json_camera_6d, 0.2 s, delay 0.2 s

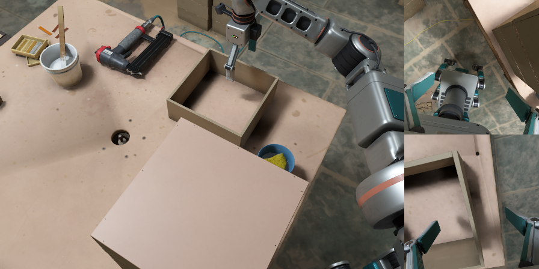R 125 -225 1138, 6 55 83, 52 -73 44, 135. L 190 356 588, 6 50 86, -24 -83 50, 144. Camera 945, 0 -52 -85
{"right": {"position": [0.125, -0.225, 1.138], "rotation": [-0.852, -0.406, 0.330, 0.519, -0.731, 0.442], "gripper": 0.135}, "left": {"position": [0.190, 0.356, 0.588], "rotation": [-0.968, 0.241, -0.069, -0.243, -0.829, 0.504], "gripper": 0.144}}

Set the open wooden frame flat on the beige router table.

{"right": {"position": [0.123, -0.269, 1.071], "rotation": [-0.850, -0.490, 0.192, 0.522, -0.735, 0.434], "gripper": 0.144}, "left": {"position": [0.191, 0.356, 0.588], "rotation": [-0.968, 0.241, -0.070, -0.243, -0.829, 0.503], "gripper": 0.144}}
